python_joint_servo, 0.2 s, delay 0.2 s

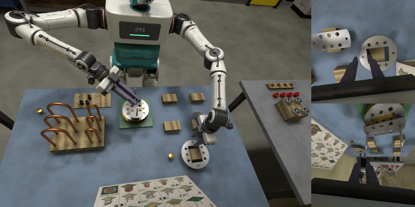R joints 109 56 -109 121 97 -24 0, 484 -35 232, 39 75 -53, -89 45 0, 17. L joints 95 21 -111 38 108 -83 -73, 638 279 82, 0 0 -100, 100 4 0, 37. Torso joints 327. Base. Camera 898 -77 872, -52 18 -84, 11 98 15
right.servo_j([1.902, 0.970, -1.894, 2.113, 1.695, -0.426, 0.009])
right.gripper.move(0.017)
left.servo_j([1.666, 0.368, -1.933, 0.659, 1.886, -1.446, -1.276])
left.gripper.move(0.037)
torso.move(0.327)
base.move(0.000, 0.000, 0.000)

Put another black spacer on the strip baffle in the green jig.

right.servo_j([1.639, 0.995, -1.761, 2.245, 0.835, -0.432, 0.767])
right.gripper.move(0.008)
left.servo_j([1.668, 0.369, -1.934, 0.661, 1.887, -1.447, -1.275])
torso.move(0.326)
